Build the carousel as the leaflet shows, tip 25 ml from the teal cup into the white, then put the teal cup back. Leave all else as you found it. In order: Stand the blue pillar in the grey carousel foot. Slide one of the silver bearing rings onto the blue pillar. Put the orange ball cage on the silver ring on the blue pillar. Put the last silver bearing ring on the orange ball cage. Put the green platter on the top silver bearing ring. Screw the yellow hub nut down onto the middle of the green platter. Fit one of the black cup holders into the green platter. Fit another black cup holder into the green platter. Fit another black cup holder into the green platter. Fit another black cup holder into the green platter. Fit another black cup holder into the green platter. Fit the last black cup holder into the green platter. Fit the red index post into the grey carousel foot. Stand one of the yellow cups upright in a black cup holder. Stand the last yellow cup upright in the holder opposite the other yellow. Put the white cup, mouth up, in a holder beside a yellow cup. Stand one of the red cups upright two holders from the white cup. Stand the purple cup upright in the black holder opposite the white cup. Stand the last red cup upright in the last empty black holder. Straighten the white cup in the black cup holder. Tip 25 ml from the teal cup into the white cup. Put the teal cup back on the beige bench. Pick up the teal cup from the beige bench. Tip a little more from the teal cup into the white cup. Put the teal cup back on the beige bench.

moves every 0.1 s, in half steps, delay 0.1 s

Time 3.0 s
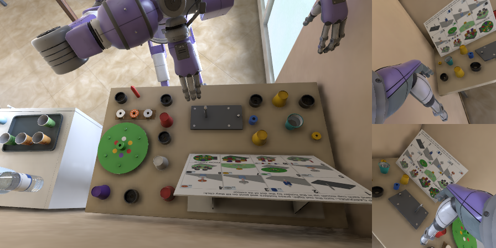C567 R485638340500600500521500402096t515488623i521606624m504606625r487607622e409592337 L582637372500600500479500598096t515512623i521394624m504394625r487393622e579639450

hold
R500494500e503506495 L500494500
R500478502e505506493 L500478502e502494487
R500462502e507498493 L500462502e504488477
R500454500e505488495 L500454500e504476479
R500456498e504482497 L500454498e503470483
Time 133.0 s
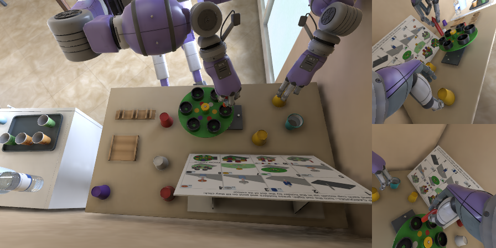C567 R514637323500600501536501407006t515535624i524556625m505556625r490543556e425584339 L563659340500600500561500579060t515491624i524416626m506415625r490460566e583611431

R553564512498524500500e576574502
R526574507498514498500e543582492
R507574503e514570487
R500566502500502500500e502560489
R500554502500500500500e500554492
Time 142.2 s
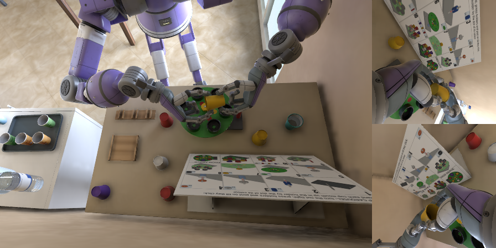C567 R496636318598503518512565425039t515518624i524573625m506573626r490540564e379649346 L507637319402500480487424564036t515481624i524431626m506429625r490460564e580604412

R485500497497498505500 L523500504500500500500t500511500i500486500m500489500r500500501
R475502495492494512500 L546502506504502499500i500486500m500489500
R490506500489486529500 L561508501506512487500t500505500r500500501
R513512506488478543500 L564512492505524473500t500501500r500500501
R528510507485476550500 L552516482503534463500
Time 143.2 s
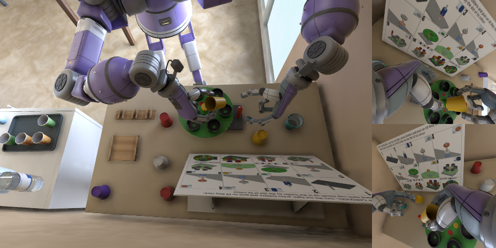C567 R499641320569562537501550413039t515518624i524573625m506573626r490540564e393628334 L526644316413545519480432571061t515491624i524415626m506416625r490460566e576599400

R524504508470476544500 L511512484484540456500
R526504509468476545500 L509510484480540459500
R527506511465476543500 L509512484478542459500
R529508511467476539500 L510514486476540462500
R531510514463476540500 L510514486473540462500
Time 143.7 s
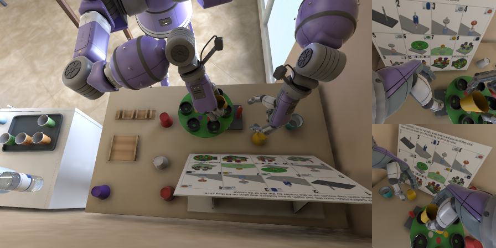C567 R504644322529592525507524403039t515518624i524573625m506573626r490540564e413613331 L530648312449578535487452587061t515491624i524415626m506416625r490460566e569594390

R534512516462478536500e570458513 L512514488469540465500
R532512516469482528500e560464515 L514516487465540468500
R525510512477486521500e547480513 L514522487464540470500
R513506506488492510500e524492508 L517526484465538474500
L521528482463538478500
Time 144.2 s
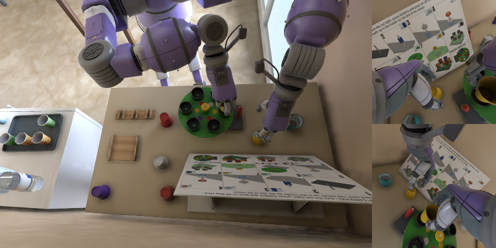C567 R511647325500600500520500402039t515518624i524573625m506573626r490540564e431604335 L536655307490598517515485598061t515491624i524415626m506416625r490460566e570593392

L521526484468530484500
L518522488478522490500
L509512494489512496500
L504504497496504499500
hold
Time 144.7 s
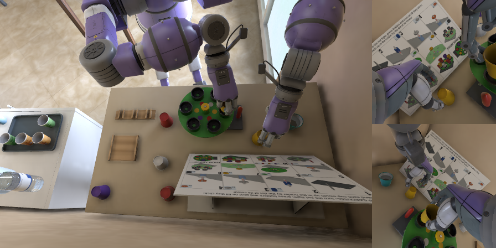C567 R511647324501600500520500402039t515518624i524573625m506573626r490540564e431604335 L540659304500600501532499595061t515491624i524415626m506416625r490460566e573597395

hold
hold
R502518502503500504500
R502534502503500506500
R502536500503500506500
R502528500
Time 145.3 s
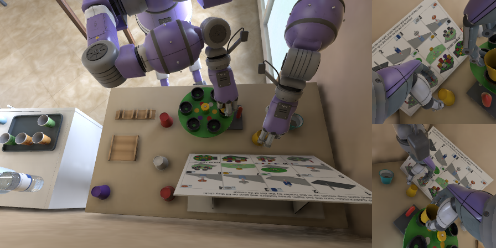C567 R511651325499600502520502402039t515518624i524573625m506573626r490540564e432606335 L540659303500600500532500595061t515491624i524415626m506416625r490460566e573597395

R500518500 L500500500
hold
hold
hold
Rt501501500 L500522500t500494500i500504500m500505500
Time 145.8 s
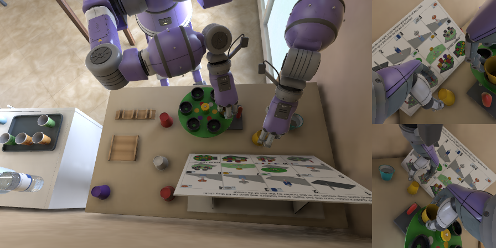C567 R511655325497600503520503402039t515518624i524573625m506573626r490540564e432608335 L540659303500600500532500595061t515491624i524415626m506416625r490460566e573597395

Rt499500500i500499500m500499500 L502544500498498500500
R500500500500502500500t500499500i500501500m500501500 L502554502t500494500i500504500m500505500
Rt500498500i500502500m500502500 L500550502t500496500i500505500m500505500
R500500500500502500500t500498500i500503500m500503500 L500540500t500496500i500505500m500505500
R500498500500502500500t500497500i500503500m500503500 L500530500t500496500i500505500m500505500
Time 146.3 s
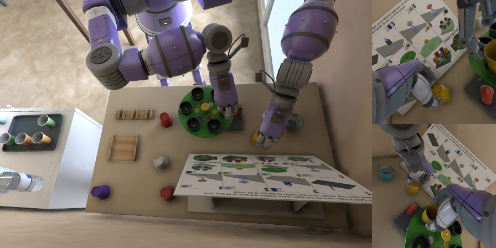C567 R511655325497600503519503402042t515517624i524574625m506574626r490540564e432608335 L540670304500600500531500595047t515484624i524421626m506423625r490460566e573600394

R500486500500500500500t500492500i500509500m500510500r500500501 L500514500t500496500i500506500m500505500
R500472500500496500500t500494500r500500502 Lt500496500i500506500m500505500
R500468500t500496500i500506500 Lt500496500i500506500m500505500
R500474500 L500500500t500496500i500506500m500505500
R500484500 Lt500501500i500504500m500505500
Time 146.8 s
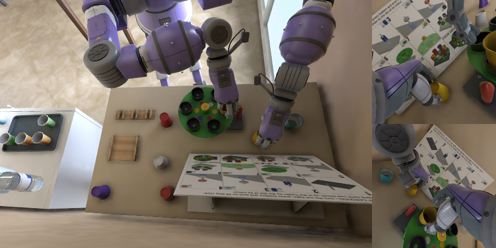C567 R511649325497600503521503402059t515510624i524584625m506585626r490540566e432605335 L540673303500600499531501595033t515479624i524430626m506431625r490460566e573602393

R500494500 Lt500498500i500502500m501500500
Li500501499r500500499
Lr500500498
hold
hold
R493486495509506492500t500497500i499503500m500502499 L500482500
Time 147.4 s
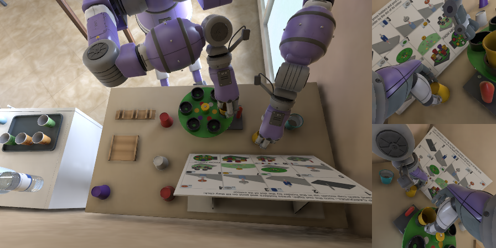C567 R511648325497600503520503402060t515510624i524584625m506585626r490540566e432605335 L540673303500600500531501595033t515479625i524431625m507431625r490460564e573602393

R486470492519512484500 L498460500502498502500
R475462486528518474500i500502500m500502500e449504487 L492444501511490504500
R468462484534522467500e436512486 L486438503522480510500
R468468484538524462500e432528486 L476434504529470515500t501496499i499502500m499502499r500500499
R471474485537524460500e427538489 L471434508534464520500
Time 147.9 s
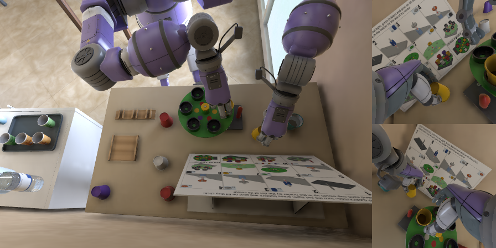C567 R507641323516597520510519402065t515507624i524586625m506587625r490540566e423606333 L539663304496600507524494597033t515479625i524431625m507431625r490460564e572597393

R473480487533524459500e427540493 L473442509535464524500
R473482489531524458500 L478452510533464526500
R474484491530524456500 L481460510532462529500
R474484491528524454500 L481464508530462531500
R474486491526524452500 L483466509529462533500
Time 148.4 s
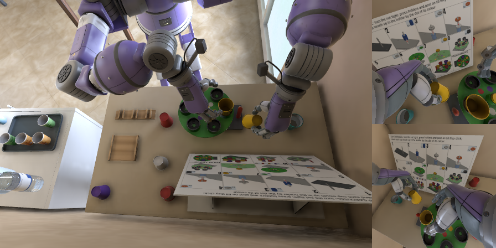C567 R501634320557573539502546411065t515507624i524586625m506587625r490540566e404617331 L531648308468589531495466594032t515478624i523431626m506432625r490460563e566591388

R474486493524524453500 L483470509525464534500
R474484493522524453500 L484472511521462537500t499498500
R472482491519524450500 L482472514520462539500
R468478490517524450500e434550537 L482470514518462539500
R466476490513522453500 L480470514514462542500
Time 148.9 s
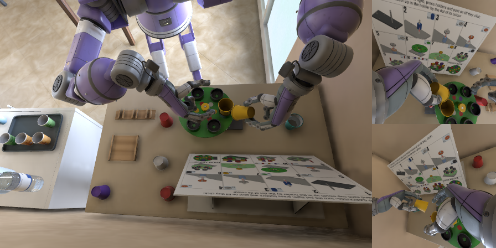C567 R495628317591527532509562422065t515507624i524586625m506587625r490540566e382636339 L524638311427562529480440577031t514478624i523431626m506432625r490460563e569592391

R470478490511518459500 L479470516510462543500
R478484492507512472500 L477470519508462541500
R489490496503506485500 L471466520506462544500
R496496499 L466462523502464542500
L458460526500466541500
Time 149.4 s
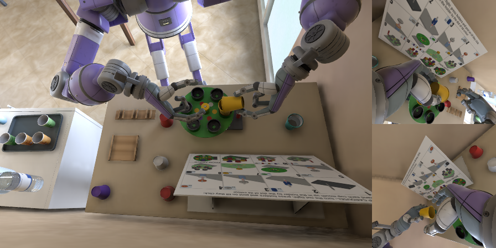C567 R489622315598500521516564425065t515507624i524586625m506587625r490540566e375642345 L516627314403526502481426565031t514478624i523432626m506432625r490460563e577596405

L452464527497468535500
L459484522497476527500
L474504515497484519500
L489510506498492511500
L496506503
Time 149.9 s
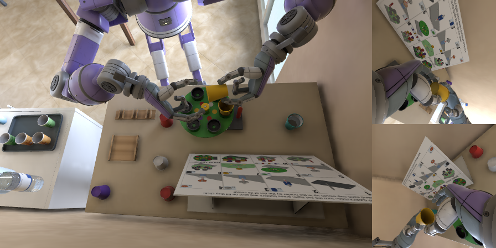C567 R489622315598500521516564425065t515507624i524586625m506587625r490540566e375642345 L507621319402502480486423563031t514478624i523432626m506432625r490460563e580598414

hold
hold
hold
R516500507500508498500t500505500i500494500m500495500
R529500513501514496500
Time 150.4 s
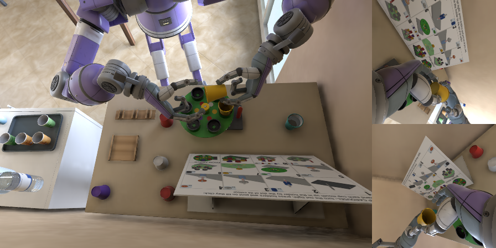C567 R489622315598500520516564425065t515507624i524586625m506587625r490540566e375642345 L507622319402500479486424563031t514478624i523432626m506432625r490460563e580599414

R533500512501510496500t500505500i500494500m500495500
R528500507t500504500i500495500m500495500
R516500501t500504500i500495500m500495500
Rt500504500i500495500m500495500
Rt500504500i500495500m500495500
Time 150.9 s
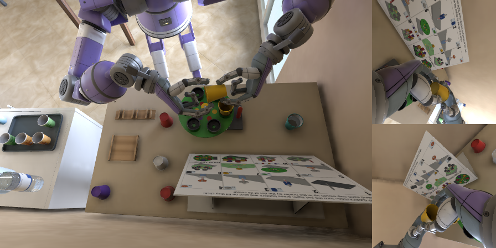C567 R496622317599498515513564424048t515514624i524576625m506578626r490540566e382645343 L507622319402500479486424563031t514478624i523432626m506432625r490460563e580599414

Rt500504500i500495500m500495500
Rt500504500i500495500m500495500
Rt500504500i500495500m500495500
Rt500502500i499500500m500499500 Lm500500501
Rr500500499 Lt500499500i500501500m500500501
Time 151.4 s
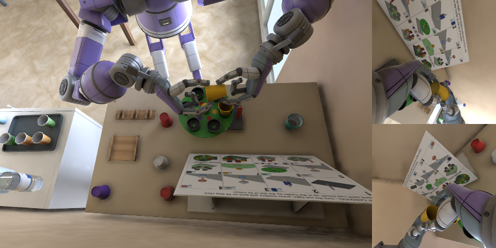C567 R496622317599498515513564424039t515518625i524571626m506572626r490540566e382645343 L507622319402500479486424563031t514478624i523432626m506432625r490460563e580599414

R500500500502500500500m500500499 Lt500501500i500499500m500499500
Rr500500498 L500500498498500500500t500502500i500498500m500499499
R500500500502500502500t500503500i500498500m500498500 Lt500502500i500497500m500498499
R500500500502500502500m500498500 L500500500498500498500t500503500i500495500m500496500
R498500500 L504500501t501507500i500491500m500491501r500500502
R484500499499498504500t500503499 L525500505502500500500t501505500
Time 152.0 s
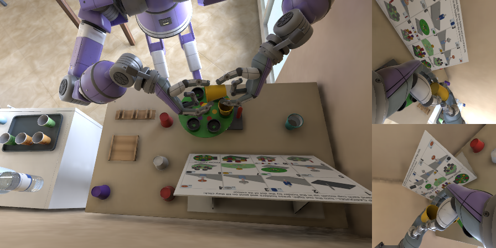C567 R496622317599498515512566426039t515518625i523571626m506573626r490540564e382644342 L507622319402500479486424564037t514481624i523428626m506429625r490460563e580599414

R467504498494494509500 L552498508504500501500m500494500r500500502
R462512501490486524500 L578498514
R467520506489476539500 L591500517r500500501
R475522509488472545500 L583500517
R481522510486472545500 L559500513
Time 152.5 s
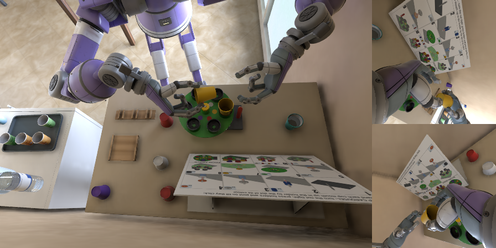C567 R488626318594520526508563422038t515518624i523571626m506573626r490540563e376636342 L524622322402500479486423563049t515485624i523421626m506421625r490460566e582605423

R487518509482472546500 L530500507
R490516510478470547500e528446476
R494516509478470545500
R494514509476472543500
R496514511471472542500
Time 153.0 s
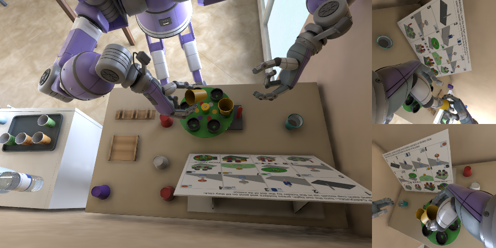C567 R484632321571558540506552415038t515518624i523571626m506573626r490540563e382625337 L530622323402500479486423563050t515486624i523421626m506421625r490460566e582606425

R496516511469472540500
R496518513469472539500
R495518515468472537500
R495520515464472535500
R493524518462472534500
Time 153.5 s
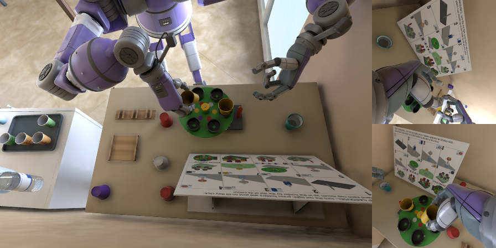C567 R481638324534588534514530406038t515518624i523571626m506573626r490540563e391616334 L530622323402500479486423563050t515486624i523421626m506421625r490460566e582606425

R490530522461472530500
R488534523462472527500e508484499
R490530520469478520500
R491524516478486512500
R494514511487492507500
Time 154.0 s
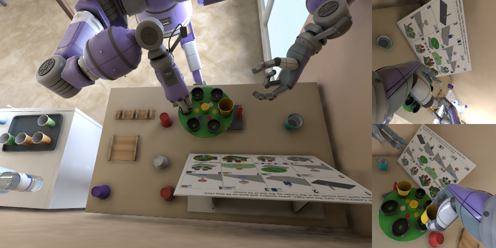C567 R477646329503600503534502406038t515519624i523571626m506573626r490540563e394612333 L530622323402500479486423563050t515486624i523421626m506421625r490460566e582606425

hold
hold
hold
hold
R502514500500500502500
R504526499
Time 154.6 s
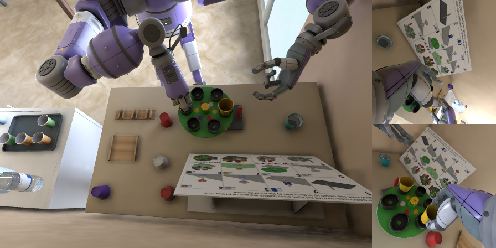C567 R476647329501600500536499407038t515519624i523571626m506573626r490540563e395612333 L530622323402500479486423563050t515486624i523421626m506421625r490460566e582606425

R502528500
R500526500
R500522500
R500518500
R500512502
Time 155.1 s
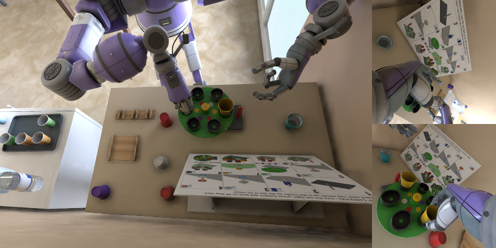C567 R477654329500600500536500407038t515519624i523571626m506573626r490540563e395616333 L530622323402500479486423563050t515486624i523421626m506421625r490460566e582606425

hold
R500500500
hold
Rt500501500
Rm500499500
R500500500500502500500t500499500i500501500m500501500
Rt500499500i500502500m500502500
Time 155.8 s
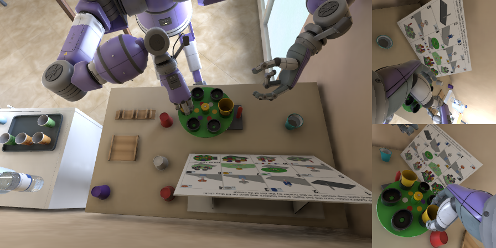C567 R477655329500600500536500407038t515518624i523571626m506573626r490540563e395617333 L530622323402500479486423563050t515486624i523421626m506421625r490460566e582606425

R500500500500502500500t500498500i500503500m500502500
R500500500500502500500t500497500i500503500m500503500
R500496500t500494500i500507500m500506500
R500478500t500491500i500511500m500510500r500500501
R497458494500496500500t500494500r500500502
